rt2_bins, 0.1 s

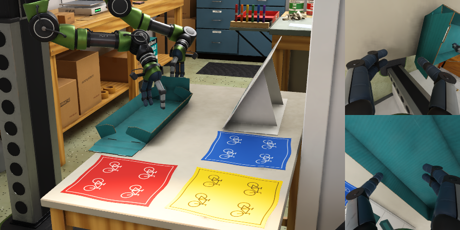R 499 -68 66, 12 -9 -99, -78 60 -15, 85, tips 0 -51 146, 12 50 147, -12 51 147. L 459 276 65, 0 -53 -85, 0 -85 53, 64, tips 0 42 146, 12 -40 146, -12 -40 147. Base. Camera 1119 -1645 621, -31 89 -34, 95 33 -1

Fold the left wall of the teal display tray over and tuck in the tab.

0 131 130 128 126 125 139 83 128 128 128 128 128 128 128 128 128 128 128 128 128 128 128 126 128 128 128 128 128 128 128 128 128 128 128 128
